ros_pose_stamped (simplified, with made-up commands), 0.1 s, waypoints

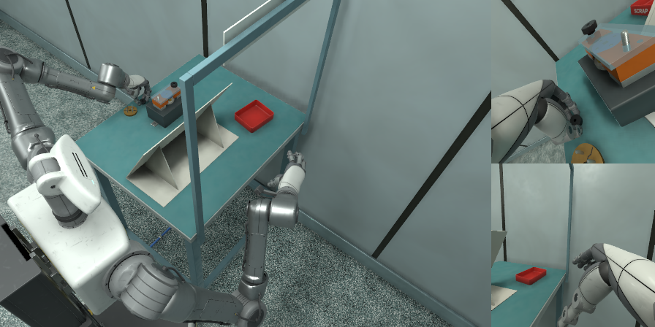R 645 -167 165, 34 63 -70, 89 2 45, 104, tips 9 -10 133, 25 112 135, 7 113 135, -11 113 131. L 582 527 18, 0 0 -100, -98 -20 0, 18, tips 16 -32 134, 25 -67 135, 6 -65 135, -11 -45 63. Base. Camera -19 -591 1220, 45 39 -80, 70 -71 5
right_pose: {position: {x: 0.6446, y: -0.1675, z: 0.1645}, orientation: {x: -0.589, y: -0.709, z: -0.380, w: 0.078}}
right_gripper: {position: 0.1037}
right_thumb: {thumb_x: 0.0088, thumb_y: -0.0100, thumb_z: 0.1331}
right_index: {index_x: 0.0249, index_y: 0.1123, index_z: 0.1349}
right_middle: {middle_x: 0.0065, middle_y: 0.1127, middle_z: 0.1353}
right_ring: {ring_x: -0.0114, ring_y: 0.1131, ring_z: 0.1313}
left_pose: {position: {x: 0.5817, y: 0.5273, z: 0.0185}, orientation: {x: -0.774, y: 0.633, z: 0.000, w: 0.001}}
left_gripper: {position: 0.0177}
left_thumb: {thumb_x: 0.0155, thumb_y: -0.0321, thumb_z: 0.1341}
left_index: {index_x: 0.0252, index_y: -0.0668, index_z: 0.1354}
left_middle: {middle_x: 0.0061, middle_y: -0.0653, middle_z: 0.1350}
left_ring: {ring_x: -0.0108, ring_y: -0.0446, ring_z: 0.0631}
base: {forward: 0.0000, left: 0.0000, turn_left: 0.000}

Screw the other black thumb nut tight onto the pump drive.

right_pose: {position: {x: 0.6448, y: -0.1677, z: 0.1643}, orientation: {x: -0.589, y: -0.709, z: -0.380, w: 0.078}}
right_thumb: {thumb_x: 0.0088, thumb_y: -0.0099, thumb_z: 0.1331}
right_index: {index_x: 0.0249, index_y: 0.1122, index_z: 0.1349}
right_ring: {ring_x: -0.0114, ring_y: 0.1130, ring_z: 0.1314}
left_pose: {position: {x: 0.5817, y: 0.5273, z: 0.0285}, orientation: {x: -0.775, y: 0.632, z: 0.001, w: 0.002}}
left_gripper: {position: 0.0040}
left_thumb: {thumb_x: 0.0171, thumb_y: -0.0492, thumb_z: 0.1287}
left_index: {index_x: 0.0237, index_y: -0.0570, index_z: 0.1324}
left_middle: {middle_x: 0.0059, middle_y: -0.0569, middle_z: 0.1314}
left_ring: {ring_x: -0.0108, ring_y: -0.0451, ring_z: 0.0611}
